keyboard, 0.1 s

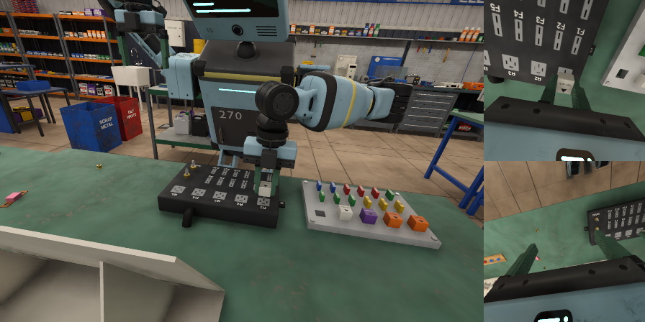R -272 36 673, 0 100 0, 99 0 -17, 110. L 72 286 437, 0 100 0, 99 0 -16, 27. Base. Camera 371, 2 44 90, 100 -6 0

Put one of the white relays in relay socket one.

L> f2 s1 x27
